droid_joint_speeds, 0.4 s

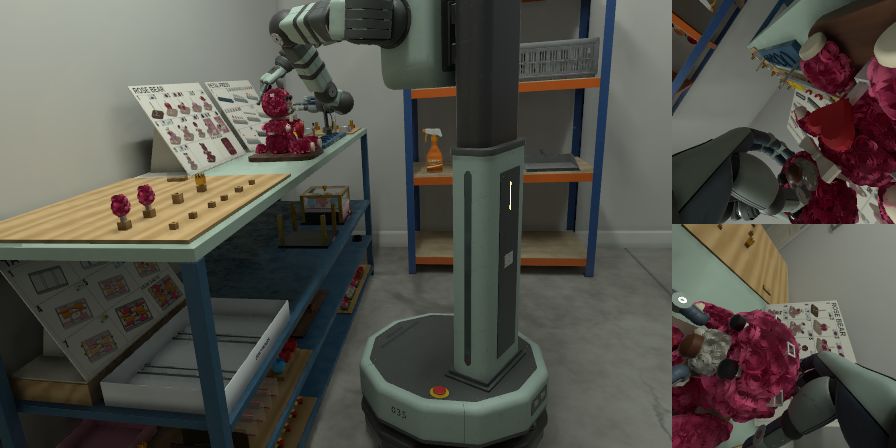R joints 106 -1 35 39 1 -46 -80, 683 -2 966, 24 -4 -97, 18 98 1, 60, tips 12 -10 103, 13 89 104, 5 37 63, -8 34 55. L joints 98 -2 41 98 -20 89 -149, 578 -21 943, 87 49 1, -49 87 -1, 39, tips 12 -13 105, 20 -65 105, 6 -65 105, -8 -34 55. Torso joints 712. Base. Camera -654 1120 1026, 66 -69 -28, -73 -68 -7

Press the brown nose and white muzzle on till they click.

[0.00, 0.00, 0.00, 0.00, 0.00, 0.00, 0.00, 0.25, 0.000, 0.000, 0.000, 0.000, 0.000, 0.000, 0.000, 0.000, 0.000, 0.000, 0.000, 0.000, 0.12, -0.09, -0.14, 0.11, -0.06, 0.01, 0.14, 0.52, 0.000, 0.000, 0.000, 0.000, 0.000, 0.000, 0.000, 0.000, 0.000, 0.000, 0.000, 0.000, 0.000, 0.000, 0.000, 0.000]
